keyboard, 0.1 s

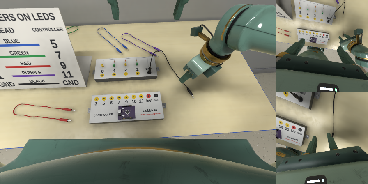R 186 358 222, -13 99 5, 80 7 60, 34. L 17 129 230, 0 100 0, 100 0 0, 110. Base. Head 0 66. Camera 473, 0 91 41, 100 0 0

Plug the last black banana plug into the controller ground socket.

R> d6 f1 s1 k3 l2
